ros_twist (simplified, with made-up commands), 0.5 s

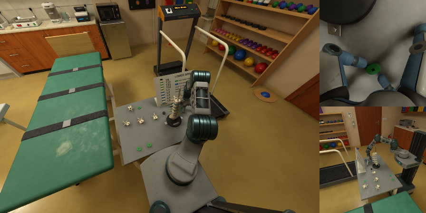R 532 -327 -7, 0 0 -100, 85 -53 0, 42, tips 0 -31 128, 126 0 136, 0 30 127, -126 0 136. Base. Head -22 52. Camera 9 135 857, 58 -23 -78, -37 -93 0

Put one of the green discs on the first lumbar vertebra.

twist: {linear: {x: 0.000, y: 0.000, z: -0.008}, angular: {x: 0.00, y: 0.00, z: 0.00}}
gripper: {position: 0.042}
thumb: {thumb_x: 0.000, thumb_y: 0.000, thumb_z: 0.000}
index: {index_x: -0.010, index_y: 0.000, index_z: 0.009}
middle: {middle_x: 0.000, middle_y: 0.000, middle_z: 0.000}
ring: {ring_x: 0.006, ring_y: 0.000, ring_z: 0.007}
cmd_vel: {linear: {x: 0.000, y: 0.000}, angular: {z: 0.000}}
head: {pan: 0.00, tilt: 0.00}
